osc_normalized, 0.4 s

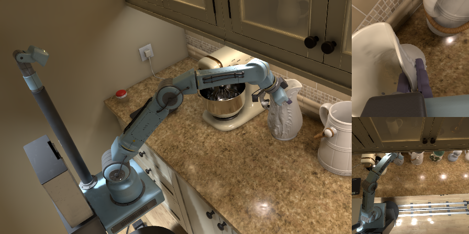R 708 -355 212, 51 -31 -80, -56 -83 -4, 9. Base. Camera -129 -1070 1036, 35 71 -61, 80 -56 -20

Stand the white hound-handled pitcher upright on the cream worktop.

[0.002, -0.001, -0.016, 0.000, 0.000, 0.000, 1.00, 0.000, 0.000, 0.000]
